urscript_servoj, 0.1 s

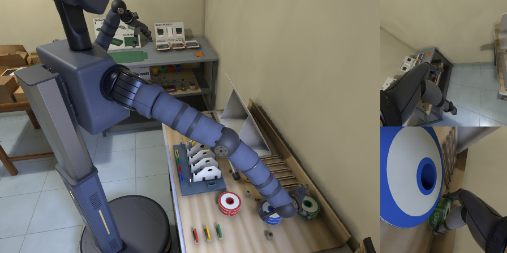R joints 49 63 -145 29 -94 -51 173, 419 -770 35, 46 -58 -67, 79 62 0, 85, tips 14 -1 126, 27 99 126, 2 99 128, -14 120 117, -31 111 98. L joints 53 39 -13 115 46 -115 28, 527 295 421, 0 0 -100, -100 0 0, 96, tips 15 12 123, 21 -106 124, 4 -106 125, -13 -107 122, -28 -104 102. Torso joints 785. Base. Camera -305 -808 891, 58 53 -62, 67 -75 -1
servoj([0.8502, 1.0970, -2.5381, 0.5025, -1.6371, -0.8822, 3.0164]) # right
rq_move(29) # right
set_thumb([0.014, -0.001, 0.126]) # right
set_index([0.027, 0.099, 0.126]) # right
set_middle([0.002, 0.099, 0.128]) # right
set_ring([-0.014, 0.120, 0.117]) # right
set_little([-0.031, 0.111, 0.098]) # right
servoj([0.9183, 0.6843, -0.2245, 1.9990, 0.8074, -2.0109, 0.4828]) # left
rq_move(0) # left
set_thumb([0.015, 0.012, 0.123]) # left
set_index([0.021, -0.106, 0.124]) # left
set_middle([0.004, -0.106, 0.125]) # left
set_ring([-0.013, -0.107, 0.122]) # left
set_little([-0.028, -0.104, 0.102]) # left
set_torso([0.785])
set_base([0.000, 0.000, 0.0000])

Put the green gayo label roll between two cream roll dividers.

servoj([0.8544, 1.0985, -2.5377, 0.5073, -1.6372, -0.8792, 3.0108]) # right
rq_move(69) # right
set_thumb([0.016, 0.028, 0.128]) # right
set_index([0.026, 0.084, 0.129]) # right
set_middle([0.002, 0.084, 0.128]) # right
servoj([0.9196, 0.6833, -0.2263, 1.9975, 0.8063, -2.0108, 0.4828]) # left
set_base([0.000, 0.000, -0.0001])
